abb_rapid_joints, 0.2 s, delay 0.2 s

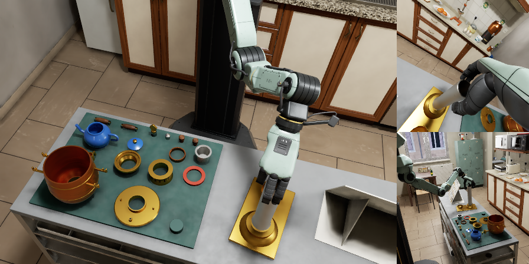R joints -34 48 78 -21 -94 29, 725 358 280, 0 0 -100, 100 -6 0, 70, tips 20 11 148, 31 101 150, 8 101 150, -13 48 79. Torso joints 691. Base. Camera 1274 298 1093, -61 -18 -77, -33 94 4
MoveAbsJ [-33.6,47.7,78.1,-21.3,-94.4,29.1], vmax, fine, tool0;
g_MoveTo 70.2;
Set_thumb [19.7,11.5,148.3];
Set_index [30.5,100.6,149.8];
Set_middle [8.2,100.8,149.9];
Set_ring [-13.4,48.4,79.4];
Set_torso [691.0];
Set_base [0.0,0.0,0.0];

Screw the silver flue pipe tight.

MoveAbsJ [-27.2,46.4,80.8,1.0,-90.3,-0.9], vmax, fine, tool0;
g_MoveTo 69.7;
Set_thumb [19.8,11.5,148.2];
Set_index [30.5,100.2,149.8];
Set_middle [8.2,100.6,149.9];
Set_ring [-13.4,48.7,79.0];
Set_base [0.2,0.0,0.0];
